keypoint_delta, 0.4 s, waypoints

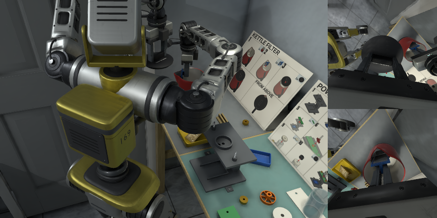R 105 677 1083, 1 100 0, 11 0 99, 7. L -22 515 949, 0 100 0, 72 0 70, 55. Base. Camera 841, 0 63 77, 100 0 0

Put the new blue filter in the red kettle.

R500536500501500506500500493 L500500500493499494508499507 B500500500
